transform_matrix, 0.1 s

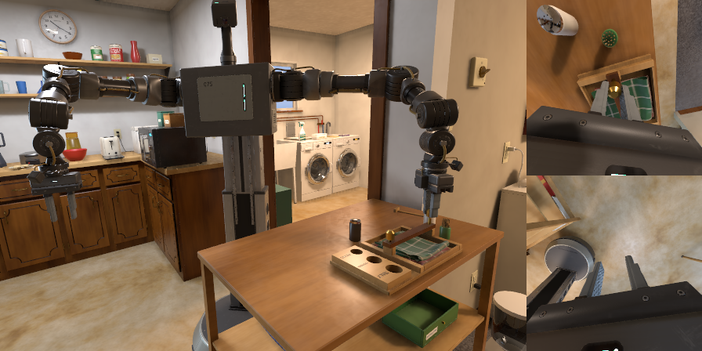R 568 -373 1006, 0 0 -100, 50 -86 0, 38. L 357 679 962, 0 0 -100, 97 22 0, 21. Base. Camera 1255 338 1273, -96 -17 -21, -17 99 -4
right matrix: 0.864 0.503 -0.001 0.568 0.503 -0.864 0.002 -0.373 0.000 -0.002 -1.000 1.006; gripper: 0.038
left matrix: -0.225 0.974 -0.003 0.357 0.974 0.225 0.000 0.679 0.001 -0.003 -1.000 0.962; gripper: 0.021
base: 0.000 0.000 0.000

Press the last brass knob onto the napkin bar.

right matrix: 0.865 0.503 -0.002 0.569 0.503 -0.865 0.002 -0.372 -0.001 -0.003 -1.000 1.005
left matrix: -0.224 0.975 -0.003 0.356 0.975 0.224 0.000 0.679 0.001 -0.003 -1.000 0.961; gripper: 0.000
